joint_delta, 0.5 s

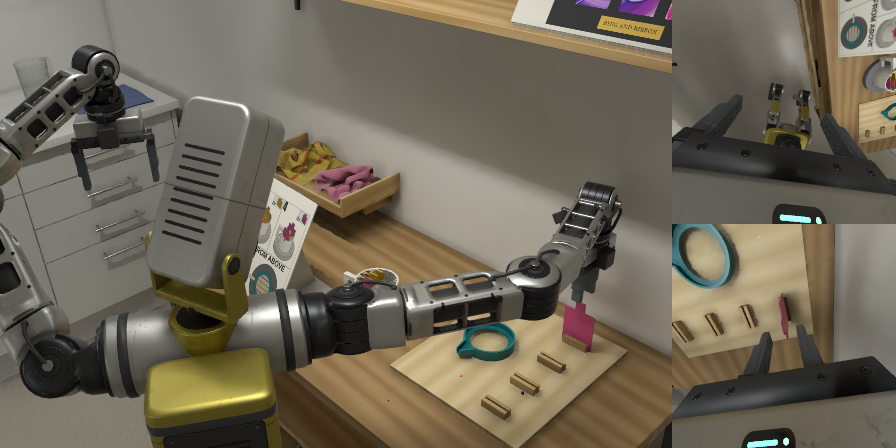R joints 77 94 -71 51 87 -96 -75, 243 -731 150, 0 1 -100, 52 -86 0, 35. L joints 139 25 -96 75 -49 116 -123, 383 127 462, 0 0 -100, 0 -100 0, 110. Torso joints 391. Base. Camera -844 -74 1026, 85 -13 -50, -18 -98 -6

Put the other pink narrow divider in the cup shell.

R481499474499523536501487 B500500500
